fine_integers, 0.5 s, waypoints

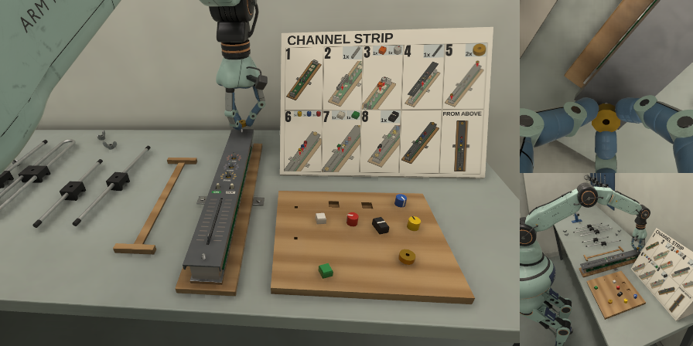R 633 100 70, 0 0 -100, -45 89 0, 17, tips 0 -16 147, 14 9 147, -15 8 147. Base. Camera -8 -226 404, 76 34 -56, 38 -92 -5
63261,9964,6983,-7332,30546,63,1700,0,-1583,14656,1385,890,14659,-1509,827,14679,0,0,0

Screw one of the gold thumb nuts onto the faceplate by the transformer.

63259,10034,6490,-7335,30542,60,258,0,-781,14281,391,303,14164,-472,163,14169,-2,0,0
